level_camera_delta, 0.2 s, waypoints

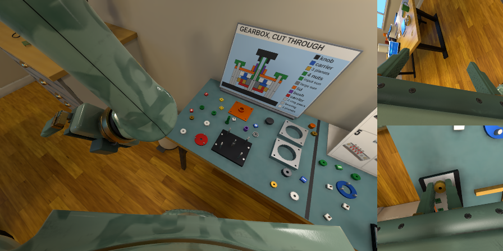R 578 503 -58, -1 100 1, 55 0 84, 21. L -232 265 145, -85 53 7, 53 83 17, 110. Base. Camera 1312, 0 83 56, 100 0 0

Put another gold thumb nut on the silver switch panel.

R500504500500500500479 L500500500 B500500500
